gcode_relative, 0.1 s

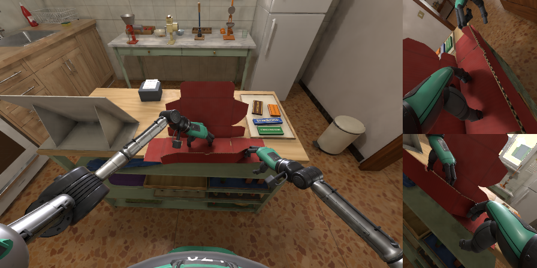R 451 -192 841, 25 27 -93, 89 32 33, 55, tips 15 11 125, 24 81 125, 6 81 126, -10 40 66, -22 39 59. L 547 29 838, 18 1 -98, -15 99 -2, 79, tips 15 0 124, 23 -94 125, 7 -94 125, -10 -41 66, -22 -39 60. Base. Head 2 45. Camera 94 3 1394, 68 3 -73, 4 -100 0

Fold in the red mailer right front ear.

T1 G91 G1 X7.2 Y7.7 Z1.9 A0.2 B3.7 C0.5 S55.1
T2 G91 G1 X0.0 Y0.0 Z0.0 A0.0 B0.0 C0.0 S64.5
